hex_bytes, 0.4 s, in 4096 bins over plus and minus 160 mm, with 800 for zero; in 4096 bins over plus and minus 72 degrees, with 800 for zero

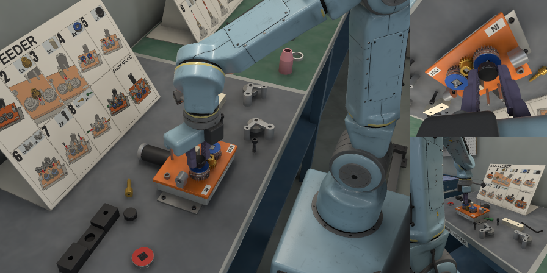R -19 611 642, 0 100 0, -75 0 -66, 25. Camera 698, -2 66 75, 100 3 0

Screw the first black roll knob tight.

85381A8018007FFBDEC88
